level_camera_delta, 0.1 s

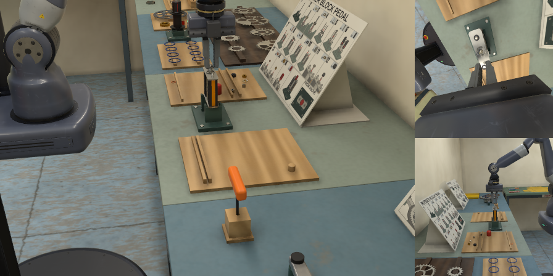R 3 435 1210, 0 100 0, 99 0 15, 11. Base. Camera 1456, -1 47 88, 100 2 0

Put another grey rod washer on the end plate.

R501503499500500500498 B500500500
